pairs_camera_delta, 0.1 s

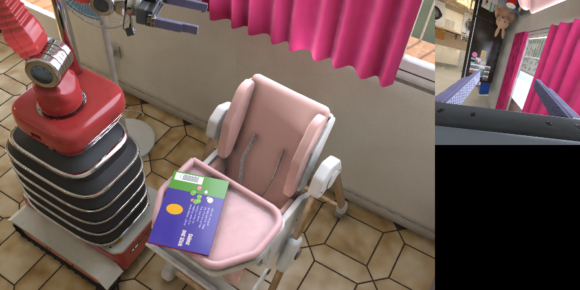R -53 -361 1432, 98 22 -4, 17 -65 74, 128. Camera 2092, 1 -67 -75

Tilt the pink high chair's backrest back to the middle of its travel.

grip=-40
